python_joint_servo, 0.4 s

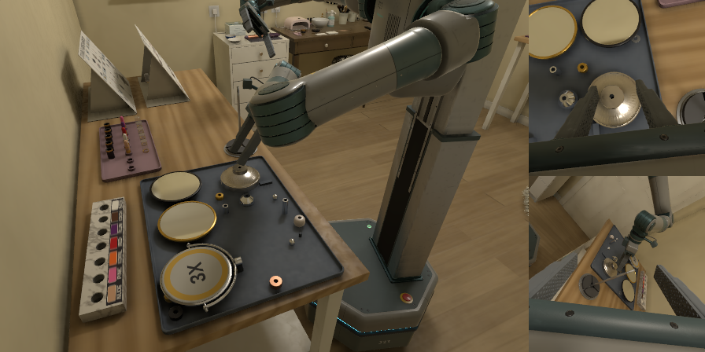R joints 75 86 -84 107 -22 73 -143, 435 -334 308, -10 94 -33, 61 32 72, 128. L joints 76 23 -102 126 -139 100 120, 545 78 91, 53 13 -84, 26 -97 1, 62. Torso joints 743. Base. Camera 561 920 614, -9 -81 -58, -99 11 0
right.servo_j([1.312, 1.494, -1.462, 1.862, -0.380, 1.273, -2.489])
right.gripper.move(0.128)
left.servo_j([1.333, 0.395, -1.777, 2.195, -2.432, 1.752, 2.086])
left.gripper.move(0.062)
torso.move(0.743)
base.move(0.000, 0.000, 0.000)

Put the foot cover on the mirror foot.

right.servo_j([1.312, 1.494, -1.462, 1.861, -0.380, 1.274, -2.490])
left.servo_j([1.317, 0.429, -1.823, 2.227, -2.509, 1.740, 2.072])
